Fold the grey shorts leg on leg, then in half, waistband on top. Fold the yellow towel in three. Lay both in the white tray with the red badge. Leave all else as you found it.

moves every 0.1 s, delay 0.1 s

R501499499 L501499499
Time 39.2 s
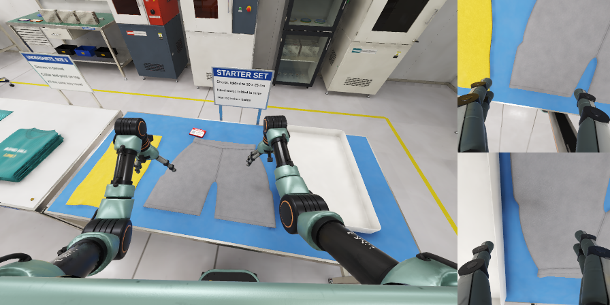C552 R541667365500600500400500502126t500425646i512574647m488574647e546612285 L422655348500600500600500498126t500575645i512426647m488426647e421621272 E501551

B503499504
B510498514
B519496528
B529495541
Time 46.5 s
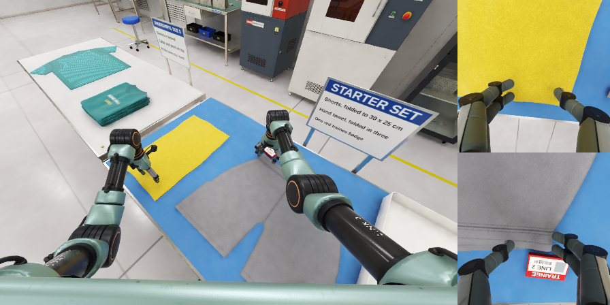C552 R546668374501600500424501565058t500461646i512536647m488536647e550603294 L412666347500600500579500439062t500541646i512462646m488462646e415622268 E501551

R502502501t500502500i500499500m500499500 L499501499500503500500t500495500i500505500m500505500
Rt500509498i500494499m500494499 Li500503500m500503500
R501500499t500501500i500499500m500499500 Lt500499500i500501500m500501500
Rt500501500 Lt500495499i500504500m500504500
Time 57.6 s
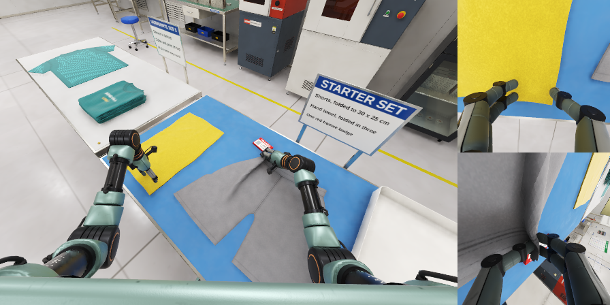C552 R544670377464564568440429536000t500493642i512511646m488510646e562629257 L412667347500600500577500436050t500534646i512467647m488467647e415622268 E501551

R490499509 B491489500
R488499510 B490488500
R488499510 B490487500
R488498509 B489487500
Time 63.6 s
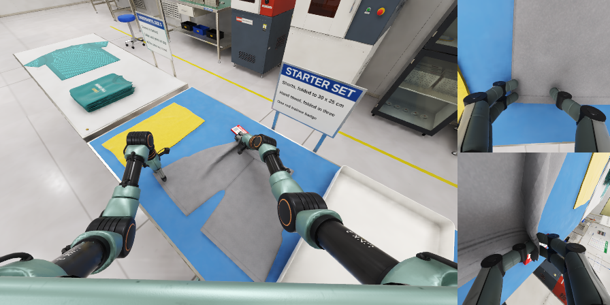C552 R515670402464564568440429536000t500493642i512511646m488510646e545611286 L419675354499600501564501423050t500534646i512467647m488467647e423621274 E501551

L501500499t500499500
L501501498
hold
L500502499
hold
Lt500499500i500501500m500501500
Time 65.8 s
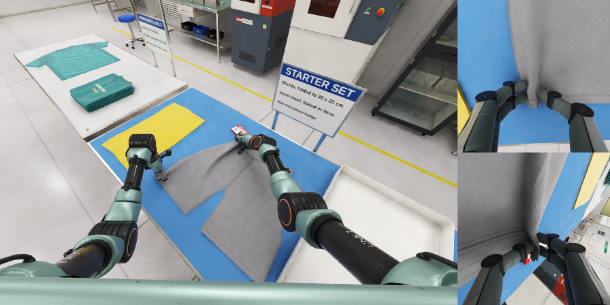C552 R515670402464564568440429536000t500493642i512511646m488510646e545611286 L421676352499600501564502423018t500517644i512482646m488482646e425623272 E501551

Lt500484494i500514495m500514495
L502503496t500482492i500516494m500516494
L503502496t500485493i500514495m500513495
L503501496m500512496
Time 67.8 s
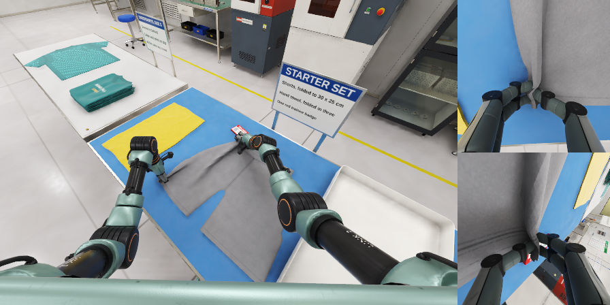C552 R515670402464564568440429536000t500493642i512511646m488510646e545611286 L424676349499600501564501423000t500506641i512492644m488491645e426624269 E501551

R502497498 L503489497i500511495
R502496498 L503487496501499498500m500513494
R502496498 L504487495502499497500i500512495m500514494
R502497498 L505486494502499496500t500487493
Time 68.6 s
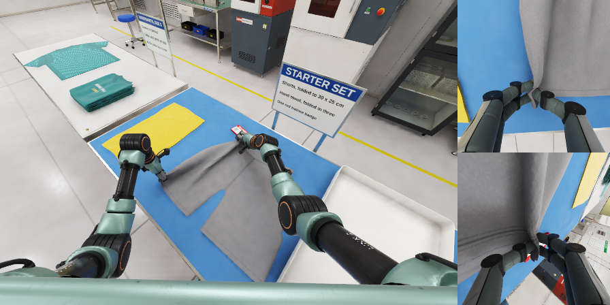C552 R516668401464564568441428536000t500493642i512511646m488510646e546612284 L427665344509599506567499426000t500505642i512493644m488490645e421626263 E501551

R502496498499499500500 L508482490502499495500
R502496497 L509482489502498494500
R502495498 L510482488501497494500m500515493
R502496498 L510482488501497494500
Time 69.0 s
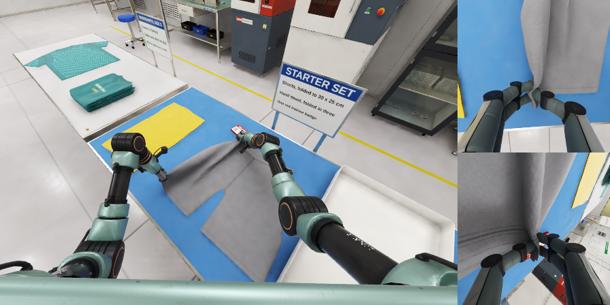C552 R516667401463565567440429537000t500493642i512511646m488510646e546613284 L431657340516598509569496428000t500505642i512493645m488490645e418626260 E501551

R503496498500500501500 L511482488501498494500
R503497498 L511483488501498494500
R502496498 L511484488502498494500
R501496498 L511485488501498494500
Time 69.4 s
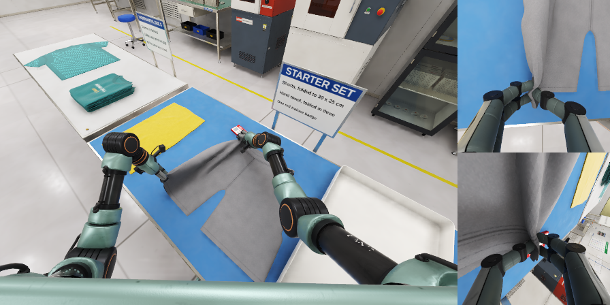C552 R517666401463565566441428537000t500493642i512511646m488510646e546613283 L435651336523597512571491430000t500505642i512493645m488491645e415626257 E501551

R502496498 L510486489501499495500
R502497498 L510487489501499495500
R502497498 L510488490501498495500
R502497498500500501500 L509488490501498495500
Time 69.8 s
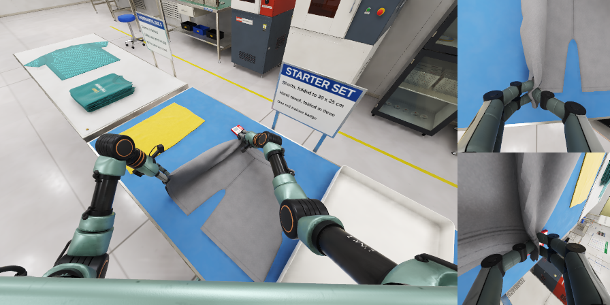C552 R518665400463565567441428537000t500493642i512511646m488510646e547614283 L440645332530594514571487431000t500505642i512493645m488491645e411626254 E501551

R502497498 L509489490501499496500i500513494
R502497498 L508491491501499497500
L507492492500499497500
R501497499 L506493493500500497500
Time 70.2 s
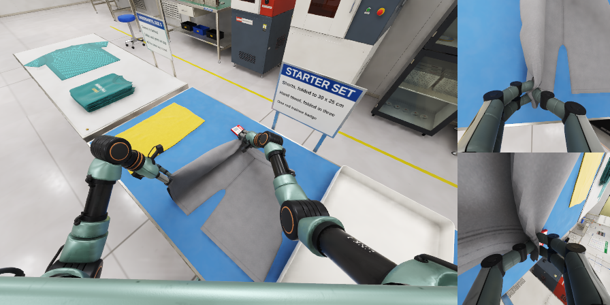C552 R518664400462564566441428537000t500493642i512511646m488510646e547615282 L444641328535592516572484433000t500505642i512493645m488491645e408625251 E501551

R501497499 L505494494501500497500
L504496496
Lt500486493
hold
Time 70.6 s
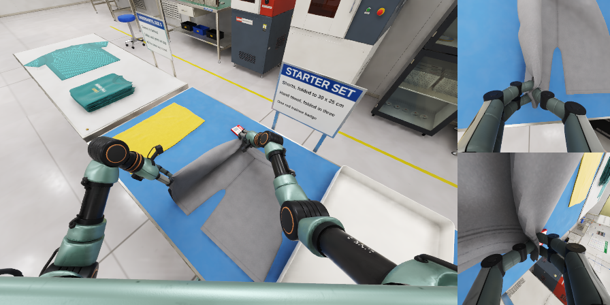C552 R518664400462564566442428537000t500493642i512511646m488510646e547615282 L445640327538591516572482433000t500505642i512493645m488491645e407625249 E501551

hold
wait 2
B499499500
B495494500
B487484500
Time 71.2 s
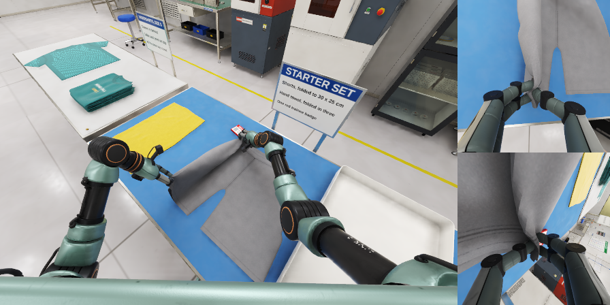C552 R519664400462565566441428537000t500493642i512511646m488510646e548615281 L445640326538591516572482433000t500505642i512493645m488491645e408625249 E501551

B478473500
R505497495500500501500 B471464501
B465458501
B461453501
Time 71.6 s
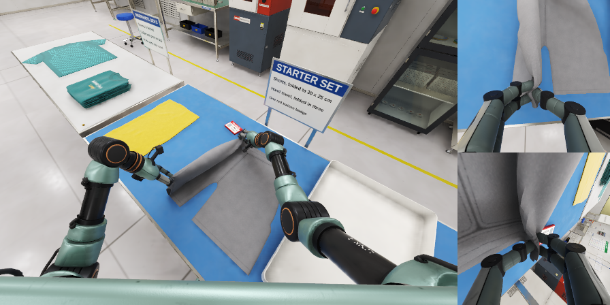C552 R519664399462565566442428537000t500493642i512511646m488510646e546615283 L446639326538591516572482433000t500505642i512493645m488491645e406625251 E501551

B462454500
B466458500
B470463501
B477471501
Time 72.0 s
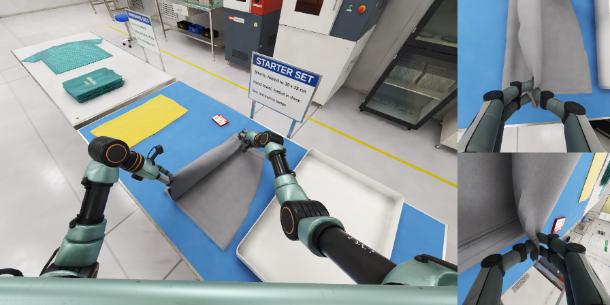C552 R518664400462564566442428537000t500493642i512511646m488510646e546615283 L445639327537591517572483433000t500505642i512493645m488491645e406625250 E501551

B485482500
B494493500
L496501501
hold
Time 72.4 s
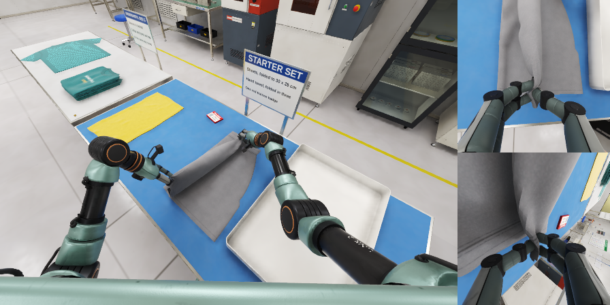C552 R518664400462564566442428537000t500493642i512511646m488510646e546614283 L445639327537591517572483433000t500505642i512493645m488491645e406625250 E501551

hold
hold
hold
hold
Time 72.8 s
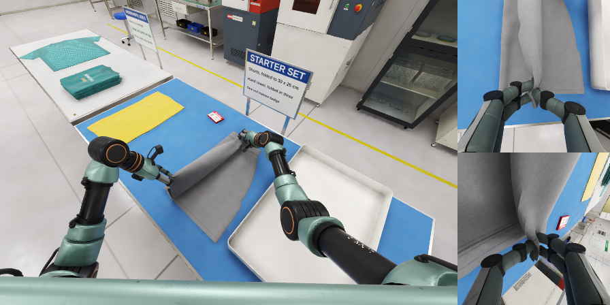C552 R518664400462565566442428537000t500493642i512511646m488510646e547615282 L445640327538591516572482433000t500505642i512493645m488491645e407625249 E501551

R500499500
hold
hold
hold
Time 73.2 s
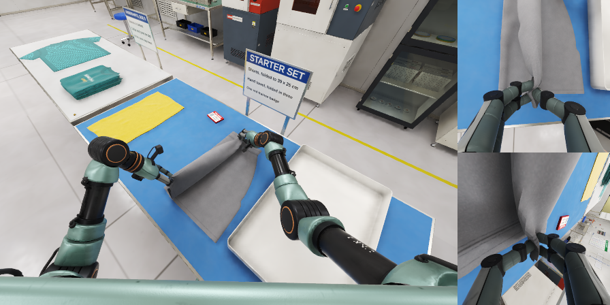C552 R518664400462565566442428537000t500493642i512511646m488510646e547614282 L445640327538591516572482433000t500505642i512493645m488491645e407625249 E501551

hold
hold
hold
hold
L503501496
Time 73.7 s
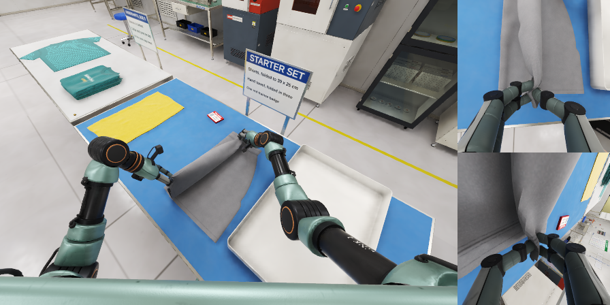C552 R518664400462565566442428537000t500493642i512511646m488510646e547614282 L445640327538591516572482433000t500505642i512493645m488491645e407625249 E501551

R502499498 L506502493
R503499497 L509503491
R503499497 L510504490500500499500
R503499497 L511506489
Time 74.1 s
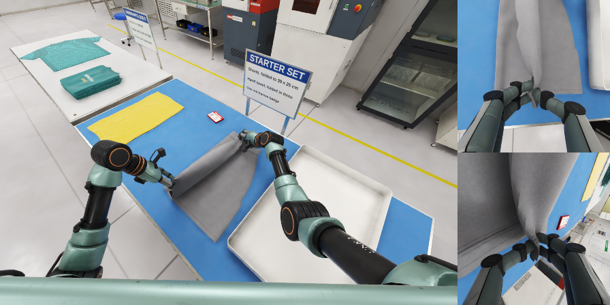C552 R519664399462565566442428537000t500493642i512511646m488510646e547615282 L448641324538591516572482433000t500505642i512493645m488491645e409626247 E501551

R504500497499500501500 L511507489501500499500
R504500497 L512508488
R504500498 L513508487500500499500
R504500497500499500500 L514509487500500498500
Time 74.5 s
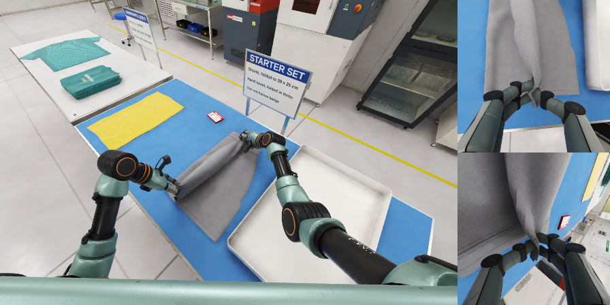C552 R520664399461565565442428538000t500493642i512511646m488510646e548616281 L453645319539590517571481433000t500505642i512493645m488491645e417630240 E501551

R504501497 L514510487
R504501497499500501500 L514511486501501498500
R504501497499500501500 L515511486
R504501497499499501500 L514512486500500498500
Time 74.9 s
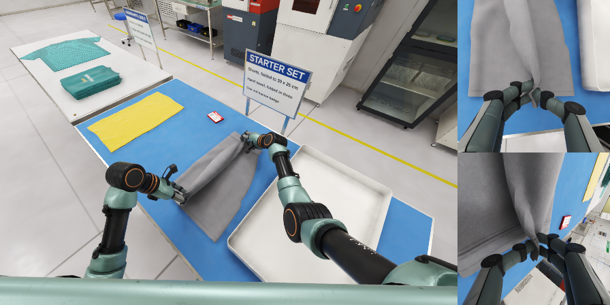C552 R522665398460565565443428538000t500493642i512511646m488510646e549616281 L458650314542589517570480432000t500505642i512493645m488491645e423632234 E501551

R504501497 L514513486
R504501498 L514514487500500498500
R503501498499500500500 L514514487
R503501498499500501500 L513515487500501498500
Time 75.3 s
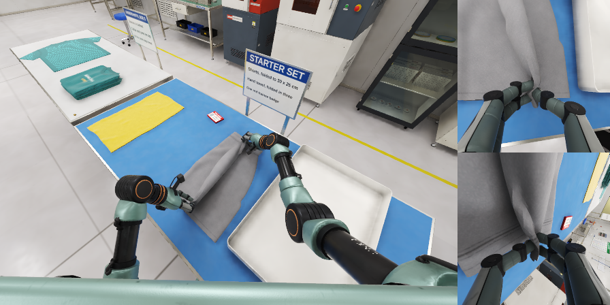C552 R523666397459566564443427538000t500493642i512511646m488510646e550616281 L464656309544588517570478432000t500505642i512493645m488491645e433633226 E501551

R504501498499499501500 L512515487500501498500
R504502498 L511514488499500498500
R503501498499500501500 L511513490499500498500
R502502498499500501500 L510513491500500498500
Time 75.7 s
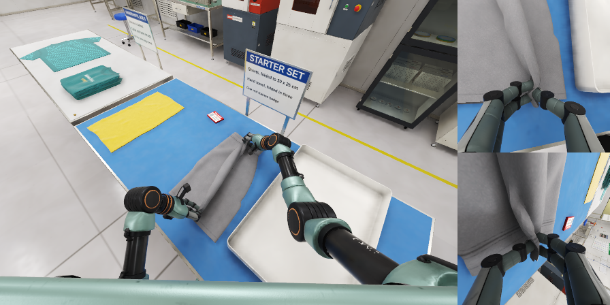C552 R524667397458566562443427539000t500493642i512511646m488510646e552616282 L470662304547587516569475432000t500505642i512493645m488491645e442632218 E501551

R502502498 L508513491
R502502499499499501500 L507511493500500499500
R502502499 L507510493500500498500
R502501499 L506509494
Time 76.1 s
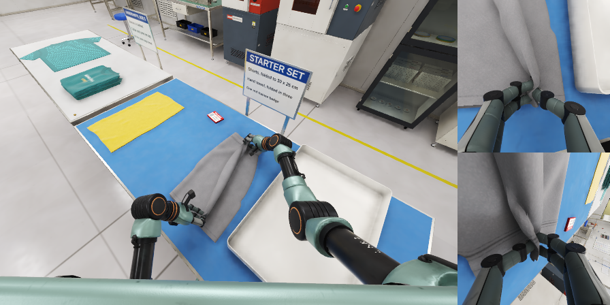C552 R525669396456567560444427540000t500493642i512511646m488510646e553615282 L474669301549586516568474432000t500505642i512493645m488491645e447630213 E501551

R502501499 L505509494500501499500
R502500499500500500500 L504507495500501499500
R501500499499500501500 L503506496
hold
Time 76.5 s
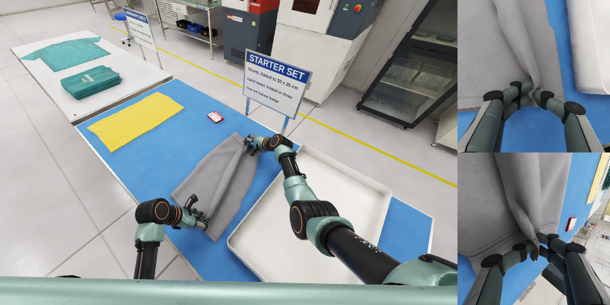C552 R525670396456567560444427540000t500493642i512510646m488510646e553615283 L476672299550585515567473431000t500506642i512493645m488491645e449629211 E501551

R501499499500500500500
hold
R500499499
hold
Rt500513494i500486494m500486494 Lt500488494i500511495m500513495
R500498499t500510495i500488495m500488495 L501500498499500499500t500492496i500508497m500510496
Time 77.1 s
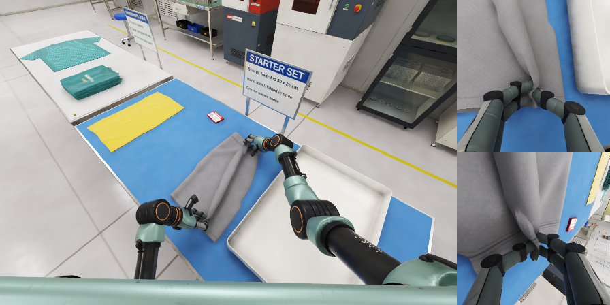C552 R526670396456567560444427540000t500493642i512510646m488510646e554615283 L476672299550585515567473431000t500506642i512493645m488491645e449629211 E501551

R500497499t500509496i500489496m500489496 L501499498t500493497i500507497m500509497
Rt500505498i500492497m500492497 L501499498499500499500t500497499i500504499m500506498
R500497499t500497501i500500499m500500499 L502499498499500498500t500504501i500498500m500499500
Rt500491502i500504500m500505500 L502499498t500510502i500493501m500495500
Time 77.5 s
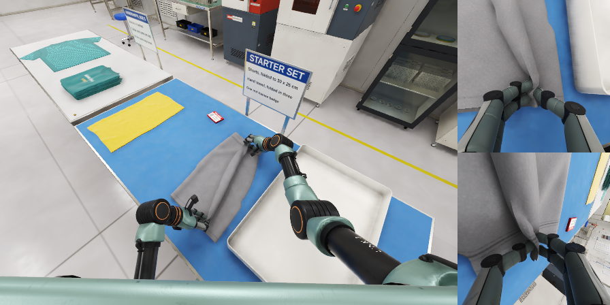C552 R526670396456567560444427540002t500492643i512511646m488511646e553615283 L476672299552584514567470432000t500508644i512491646m488490646e448629211 E501551

R500497499t500491502i500505500 L501498498499501499500m500495501
Rt500489502i500508501m500508501 L502498498t500511502i500490501m500491501
R500498498t500493501m500505500 L502498498499500499500t500505501i500495501m500492501
R500498498t500495500i500506500m500505500 L501498498499500498500t500505500i500494500m500489500
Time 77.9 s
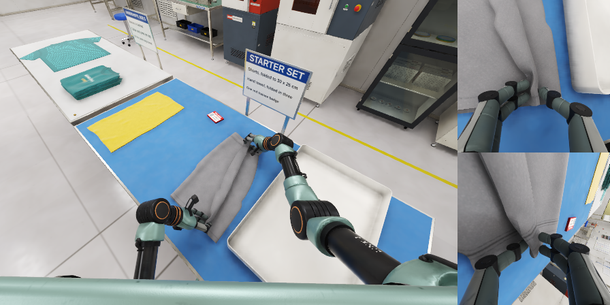C552 R526669396456567560444427540021t500480646i512518647m488518647e553615282 L477672298553584512566468432020t500519646i512482647m488483646e448629212 E501551

Rt500497500m500504500 L501498498m500491500
R500498499t500496500i500504500m500505500 L501499498500500499500t500505500i500495500m500489500
R500497499i500504500m500504500 L501499498499500499500t500504500i500496500m500491500
Rt500496500i500505500m500505500 L501499499499500499500t500505500i500495500m500490500
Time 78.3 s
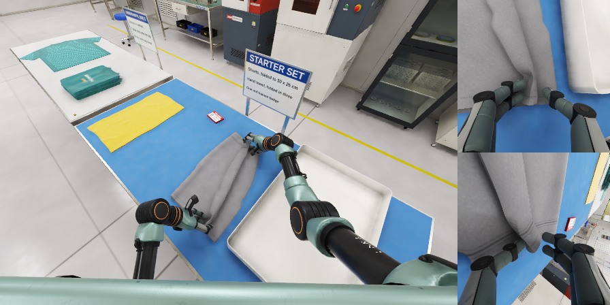C552 R526668396456567560444427540030t500476646i512522647m488523647e553616282 L477671297555583511565466432031t500524646i512478647m488475646e448629212 E501551

R500498499 L501499499499501499500
R500498499 Lm500493501
Rt500499500 L500500499m500495501
Lm500497502
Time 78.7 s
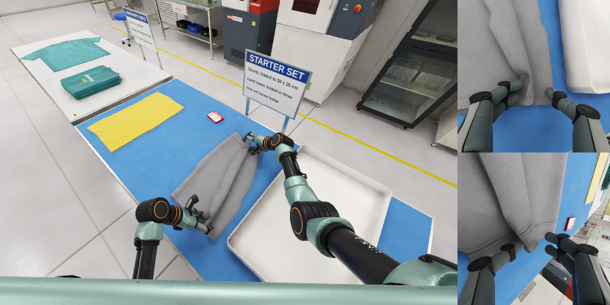C552 R526668396456567560444427540036t500473646i512526647m488526647e553616282 L478671297555583510564465432038t500527646i512474647m488471646e447630212 E501551

hold
Lm500498502
R502498498 Lm500499501
R503498496 Lm500499501
R503497496500500499500 Lm500499501
R503496496 Lm500499501
